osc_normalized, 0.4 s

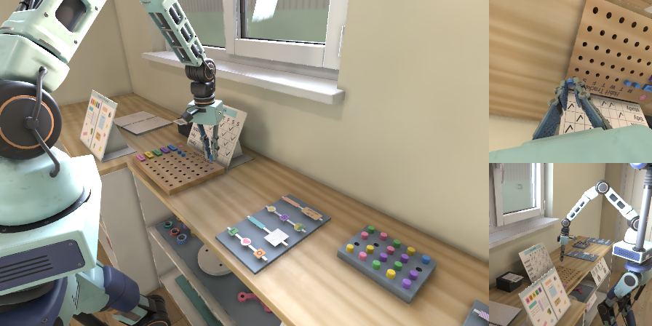R 419 362 857, 6 8 -100, -74 67 1, 14. Base. Camera 204 -481 1281, 33 82 -48, 92 -38 -2

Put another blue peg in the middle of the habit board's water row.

[-0.243, 0.499, -0.021, 0.011, -0.024, 0.290, 0.88, 0.000, 0.000, 0.000]
